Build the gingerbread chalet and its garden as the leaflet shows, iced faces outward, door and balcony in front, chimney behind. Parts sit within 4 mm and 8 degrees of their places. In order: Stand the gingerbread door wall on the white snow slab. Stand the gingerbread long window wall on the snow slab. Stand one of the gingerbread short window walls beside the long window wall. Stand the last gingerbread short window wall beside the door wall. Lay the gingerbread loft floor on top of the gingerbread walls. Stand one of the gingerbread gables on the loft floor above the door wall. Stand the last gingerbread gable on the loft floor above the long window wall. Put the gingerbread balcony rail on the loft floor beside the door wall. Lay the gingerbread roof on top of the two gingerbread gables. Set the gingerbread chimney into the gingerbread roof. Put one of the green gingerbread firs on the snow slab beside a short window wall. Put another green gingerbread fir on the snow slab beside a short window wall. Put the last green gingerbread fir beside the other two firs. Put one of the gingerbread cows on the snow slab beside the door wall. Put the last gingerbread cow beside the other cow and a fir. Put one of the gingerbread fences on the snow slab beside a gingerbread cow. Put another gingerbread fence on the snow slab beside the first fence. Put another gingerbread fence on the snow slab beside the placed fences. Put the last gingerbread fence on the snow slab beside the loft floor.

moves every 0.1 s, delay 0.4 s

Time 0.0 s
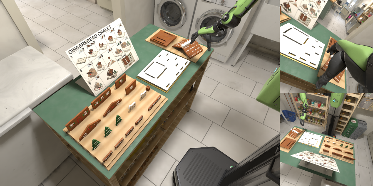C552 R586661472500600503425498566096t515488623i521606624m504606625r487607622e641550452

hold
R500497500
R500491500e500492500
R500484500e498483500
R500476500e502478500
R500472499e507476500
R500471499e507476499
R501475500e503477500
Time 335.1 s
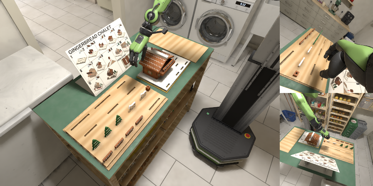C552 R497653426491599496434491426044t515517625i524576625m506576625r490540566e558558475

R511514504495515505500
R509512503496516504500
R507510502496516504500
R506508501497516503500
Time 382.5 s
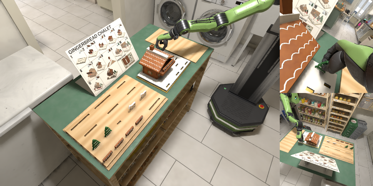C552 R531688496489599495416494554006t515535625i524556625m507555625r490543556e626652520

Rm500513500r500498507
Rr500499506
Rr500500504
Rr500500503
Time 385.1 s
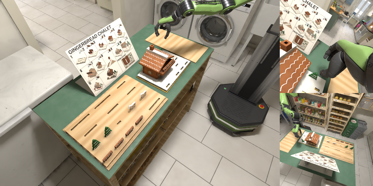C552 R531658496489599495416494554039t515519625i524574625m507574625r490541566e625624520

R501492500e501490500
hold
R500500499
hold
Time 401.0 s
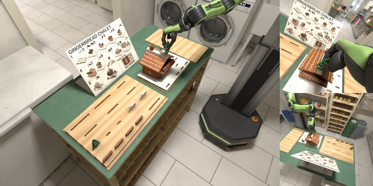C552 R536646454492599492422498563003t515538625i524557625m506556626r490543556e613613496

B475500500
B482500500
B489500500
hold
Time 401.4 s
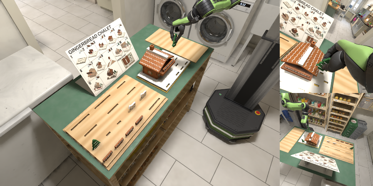C552 R548646470492599492422498563003t515538625i524557625m506556626r490543556e625613512

hold
R499501499
R499503501501499499500
R499505503
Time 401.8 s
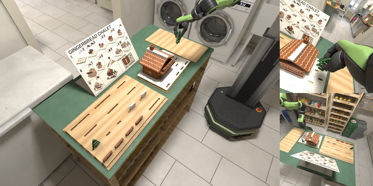C552 R553646476492599492422498563003t515538625i524557625m506556626r490543556e631613519

R499507505502498499500
R498511507503498498500
R497514508504497497500
R496516508503497497500
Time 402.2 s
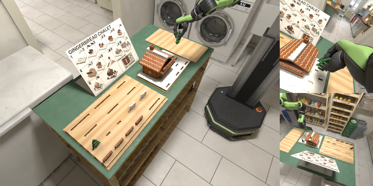C552 R553647476492599493422498562003t515538625i524557625m506556626r490543556e631613519

R495518509502497499500
R495518510502497500500
R494518509501497501500
R492517507499497502500
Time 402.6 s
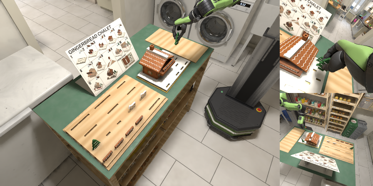C552 R552652479495600496420499560003t515538625i524557625m506556626r490543556e631613519

R492517506498498503500
R493515505497498504500
R494512505497499504500
R495509504497499503500
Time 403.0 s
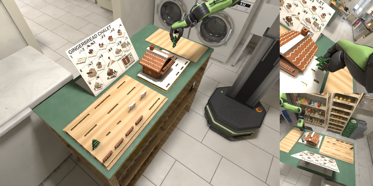C552 R549660483497600499417498556003t515538625i524557625m506556626r490543556e632613519

R496506502498499503500
R497505501498500502500
hold
R500500500
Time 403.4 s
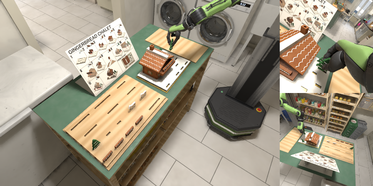C552 R546666485492600495416496554003t515538625i524557625m506556626r490543556e633614521

hold
hold
hold
hold
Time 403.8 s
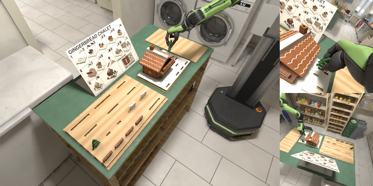C552 R545668485489599492416495554003t515538625i524557625m506556626r490543556e633614522

R500502500
R500508500e500508501
R500517500t501511496i499495498m499494497e500517501
R500524500e500523500
R500527499e501523499
R500526499e501523499
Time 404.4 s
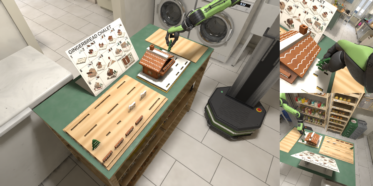C552 R545669486489599492416495554003t515538625i524557625m506556626r490543556e633614522

R500524499e500523500
R500519499e500522501
R501512499e500518502
hold
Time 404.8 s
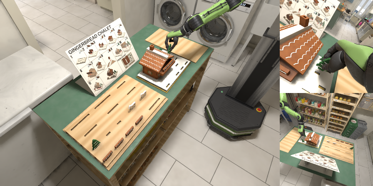C552 R545678486490599492416496553003t515538625i524557625m506555626r490543556e633623521

hold
hold
hold
R500501500
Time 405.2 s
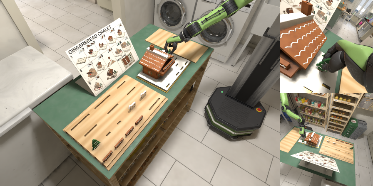C552 R545686485489599492416495554003t515538625i524557625m506555626r490543556e633632522

hold
hold
R500501500500499500500
R501502501
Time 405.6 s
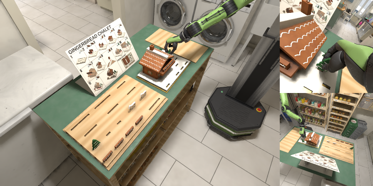C552 R545686485489599492416495554003t515538625i524557625m506555626r490543556e633632522

R501502501
R500501501t499511497m500495498
R500501501501499499500
hold
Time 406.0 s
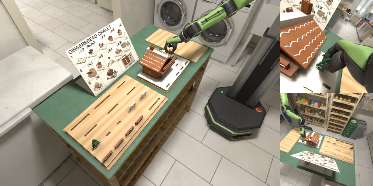C552 R545687485489599492415495553003t515538625i524557625m506555626r490543556e633632522

R500500500500500500500
hold
hold
hold
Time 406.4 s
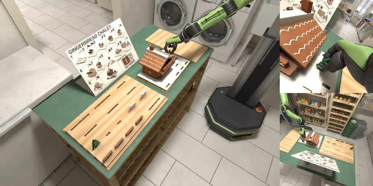C552 R545687486490599493415495552003t515538625i524557625m506556626r490543556e633632522

hold
R501500500
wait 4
R500500500
R500501500
R500502500
R501503500e500504500
R501504500e500506501
R500504500e500506500
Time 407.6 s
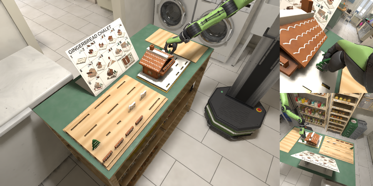C552 R545688486490599493415495552003t515538625i524557625m506556626r490543556e633633522

R500504500e500504499
R500504500t501511496e500505500
R500505500e500505500
R500504500e500505500
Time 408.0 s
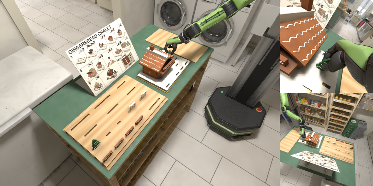C552 R545689486490599493415495552003t515538625i524557625m506556626r490543556e633634522

R500503499e500504500
R500503499e500503500
R500502500e500502500
R501502500e500502500
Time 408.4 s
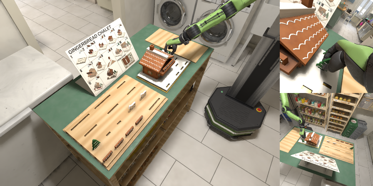C552 R545691486490599493415495552003t515538625i524557625m506556626r490543556e633636522

R501501500
R500500500
hold
hold
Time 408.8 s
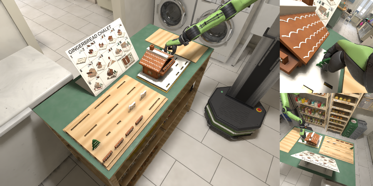C552 R545692486490599493415495552003t515538625i524557625m506556626r490543556e633637522

hold
hold
Rt500509497m500495498
Rt500504499i500498499m500498499
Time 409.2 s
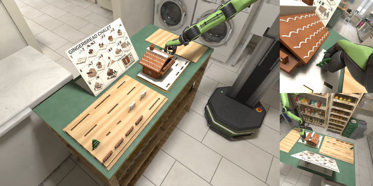C552 R545692486490599493415495552003t515538625i524557625m506556626r490543556e633637522

Rt500499500i500501500m500501500
Rt500498500i500502500m500502500
Rt500497500i500503500m500503500
Rt500496500i500504500m500504500
Rt500490500i500510501m500510500r500498504
Ri500507500r500497506
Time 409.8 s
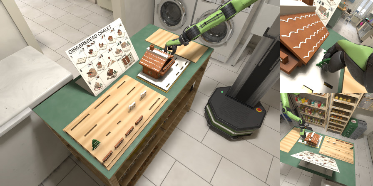C552 R545692486490599493415495552005t515537625i524557625m506556626r490543556e633637522

Rt500494499i500504500r500497507
Rr500499506
Rm500500499
hold
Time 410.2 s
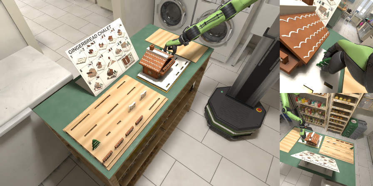C552 R545692486490599493415495552016t515532625i524563625m506562626r490543557e633637522

Rr500500501
Rr500500501
hold
hold
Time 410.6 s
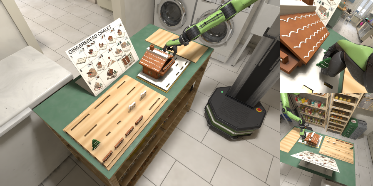C552 R545692486490599493415495552026t515526624i524567625m506568626r490540565e633637522

hold
hold
R500499499
hold
R500500499
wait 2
R500498500
R500494500e500493500
R500486500e500485500
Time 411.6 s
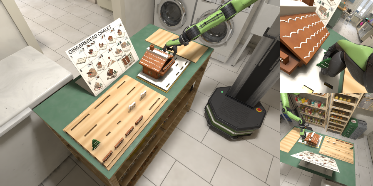C552 R545692486490599493415495552026t515526624i524567625m506567625r490540566e633637522

R500479500e500480501
R501473500e500478502
R501473501e500477502
R500476501e500477501
R500478500e500478500
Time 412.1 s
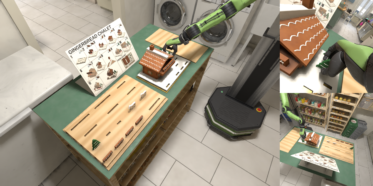C552 R544689486490599493415495552026t515526624i524567625m506567625r490540566e633634521

R500477499e500478500
R500477500e500478500
R500480500e500478499
R500487500e501482499
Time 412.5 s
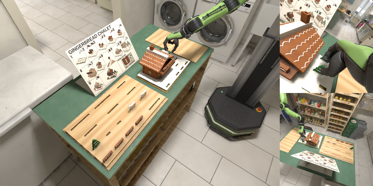C552 R545678486489599493415495553026t515526624i524567625m506567625r490540566e633625522

hold
hold
hold
hold
